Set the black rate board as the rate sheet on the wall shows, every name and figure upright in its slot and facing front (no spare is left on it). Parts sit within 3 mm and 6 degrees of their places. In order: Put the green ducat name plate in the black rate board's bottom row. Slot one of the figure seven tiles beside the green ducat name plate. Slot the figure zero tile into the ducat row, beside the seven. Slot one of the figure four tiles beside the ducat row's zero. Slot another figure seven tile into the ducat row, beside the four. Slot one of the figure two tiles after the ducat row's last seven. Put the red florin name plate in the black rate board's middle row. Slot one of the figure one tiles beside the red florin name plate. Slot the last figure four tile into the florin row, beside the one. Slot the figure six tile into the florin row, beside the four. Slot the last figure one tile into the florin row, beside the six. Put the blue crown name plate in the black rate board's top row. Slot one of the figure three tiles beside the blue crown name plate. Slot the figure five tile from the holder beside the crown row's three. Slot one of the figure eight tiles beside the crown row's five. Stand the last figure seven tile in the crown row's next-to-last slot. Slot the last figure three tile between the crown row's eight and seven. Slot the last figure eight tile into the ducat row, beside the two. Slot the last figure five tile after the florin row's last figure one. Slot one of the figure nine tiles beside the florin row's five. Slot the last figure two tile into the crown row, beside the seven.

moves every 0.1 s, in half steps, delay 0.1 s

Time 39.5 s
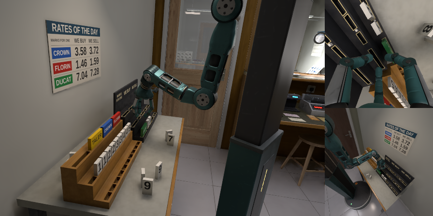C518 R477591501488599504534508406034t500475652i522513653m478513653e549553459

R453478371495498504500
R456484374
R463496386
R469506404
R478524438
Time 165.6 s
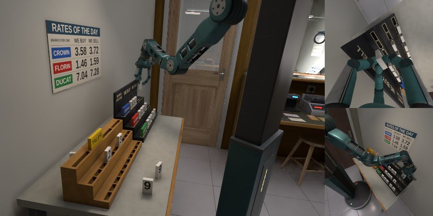C518 R471567572489599500535503406010t500489651i516509652m491505650e520527505

R497552500503500500500
R496524498
hold
hold
hold
hold
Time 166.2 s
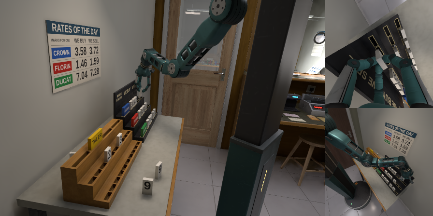C518 R471577573489599502535506407010t500489651i516509653m491505650e522530503

R497510502499500496500
R495518504498502488500
R494520502
R494516499
R499514498
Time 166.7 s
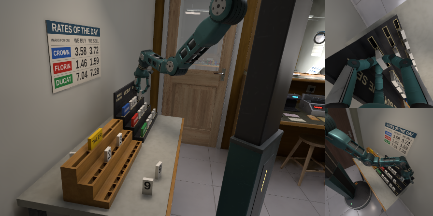C518 R470580573494600501535503406010t500489650i516509653m491505650e520528504

R499512498500500503500
R497512500501500504500
R496512501501500507500
R497512500502500512500
R500510500504500517500
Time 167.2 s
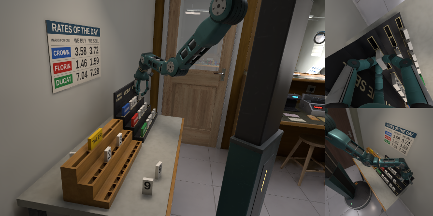C518 R470583573491600501535505406010t500489651i516509652m491505650e521529503

R500504500503500513500
hold
R500502500
hold
Ri489493495
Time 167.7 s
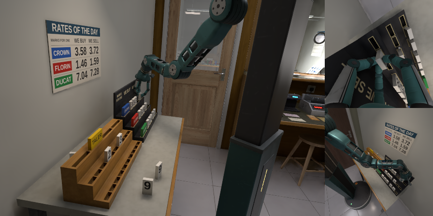C518 R470584573484599503534508406010t500489651i516509652m491505650e524532502

Rt500500499i493496496m502499498
R500500500t500492501i500500499m494504501
R498498501t500487502i505503501m488507502
R498494501t500487502i506503501m487507502
R499478498m490506502
R500460497t500498500m496502501
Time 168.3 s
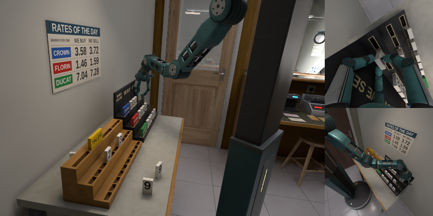C518 R469584573484599503534508406028t500477652i520511652m481511652e523532502

R504438489500500503500
R505426478m501499500
R507424451497500502500
R502434422495500504500i499500500
R497452390493500503500
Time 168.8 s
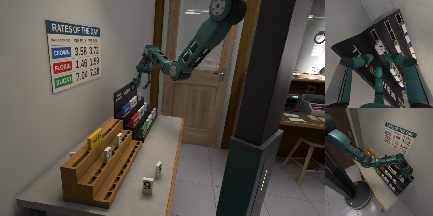C518 R470568568482598503534509406034t500475652i522513652m478513653e524533500

R490470369491500502500
R484484362492500499500
R478492361492500499500
R477502362490500498500
R478510361490500498500
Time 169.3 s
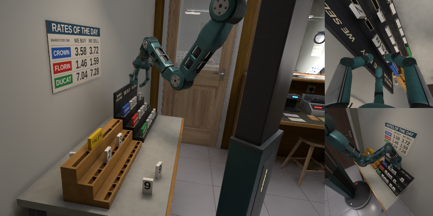C518 R468560536480598498533505406033t500475652i522512652m478512652e525542484

R482518363492502499500
R490522362492502499500
R504526364490502498500
R521530366490504498500
R534540373488508497500
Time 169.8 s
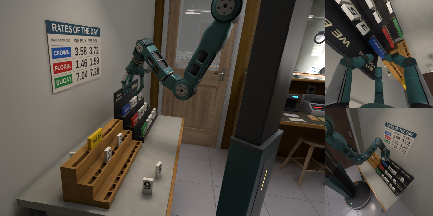C518 R465564500481598491532498405033t500475652i522512652m478512652e529548468

R542546379488508497500
R552550382488508497500
R558550384489508499500
R561554387487508500500
R560558393487508500500
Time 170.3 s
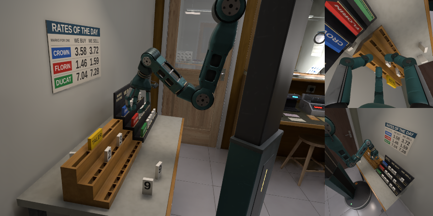C518 R476576468481597484525489404033t500475652i522512652m478512652e547553456

R560560393487508500500
R559558391487508500500
R561558390487508500500
R562556392489508499500
R557554395489508499500
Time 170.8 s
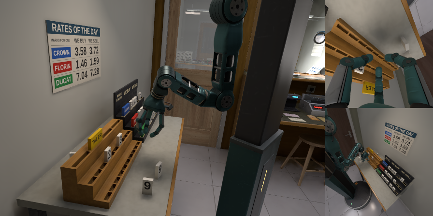C518 R492591439479595476517480404033t500475652i522512652m478512652e566553459

R550552406489506496500
R534546434492504496500
R520536464496504495500
R507522484
hold
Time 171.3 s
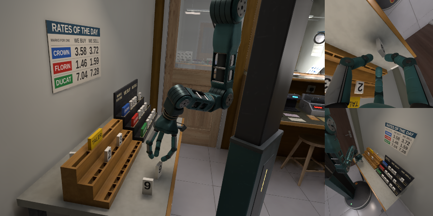C518 R503603420479594473511475404033t500475652i522512652m478512652e566553463

hold
hold
hold
R495498504493510501500
R489494509486524501500
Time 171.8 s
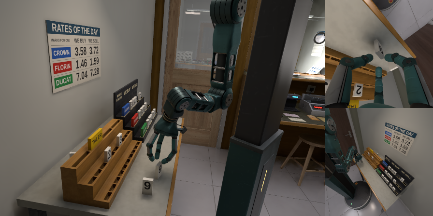C518 R503604419479594472510473404033t500475652i522512652m478512652e565553463

R478488515476546502500
R469484519466564499500
R465482523460578498500
R462482526458586498500
R459482525458590495500
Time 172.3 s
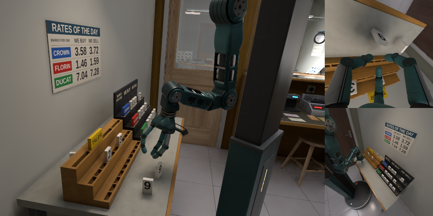C518 R496600423461584463463449422033t500475652i522512652m478512652e569552462

R456482525458592493500
R455480523460592491500
R453478522461592490500
R455478523463590486500
R454478526462592482500
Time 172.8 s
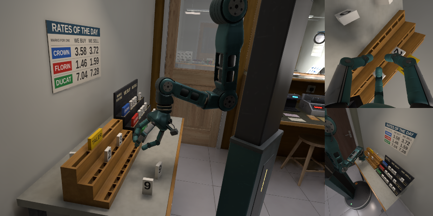C518 R483595430440576475422437496033t500475652i522512652m478512652e568553458

R453480527463592479500
R449478526464590478500
R447476527464588475500
R444474529463590473500
R443476528463590473500
